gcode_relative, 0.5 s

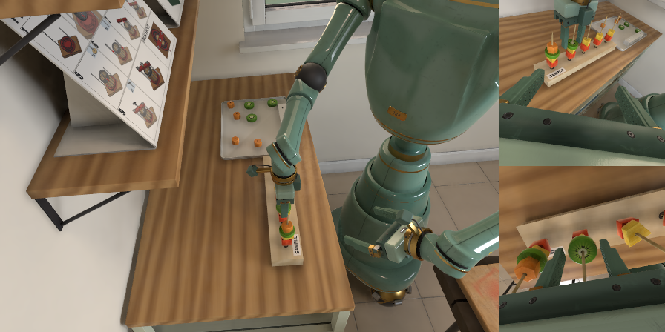R 539 -68 879, 0 0 -100, -62 -79 0, 54. L 487 162 972, 5 -89 -45, -100 -5 0, 110. Camera 986 400 1719, -41 -56 -72, -77 64 -6

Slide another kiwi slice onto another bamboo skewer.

T1 G91 G1 X11.8 Y-10.7 Z26.1
